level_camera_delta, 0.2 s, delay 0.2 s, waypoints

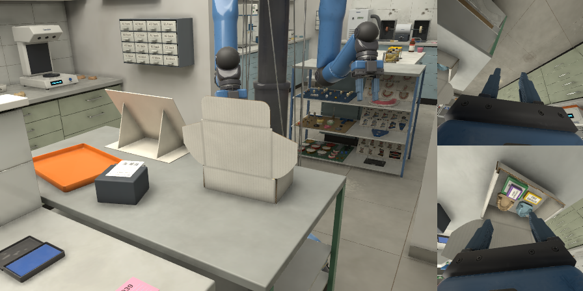R 39 360 1101, 6 93 -37, 98 0 17, 78. L 503 301 1249, -1 93 -38, 100 0 -3, 41. Base. Camera 526, -1 35 94, 100 2 0

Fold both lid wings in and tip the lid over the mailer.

R499501500500500500500 L500501499500501500500 B523537431
